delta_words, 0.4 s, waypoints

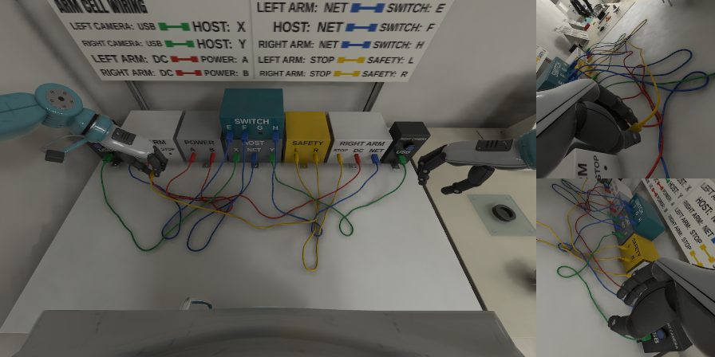R 358 375 247, 0 100 0, -76 0 65, 28, tips 15 25 124, 24 68 125, 6 69 125. L -309 455 341, 0 100 2, -100 0 -1, 8, tips 16 -34 124, 24 -57 126, 6 -57 125. Base. Head 0 55. Camera 548, 0 82 57, 100 0 0

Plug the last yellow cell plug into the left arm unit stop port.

R away 1 tipaway 0 open 1t500500500i500501500m500500500 L down 10 away 15 close 8t503476491i498512495m499509496 B500500500 E501500
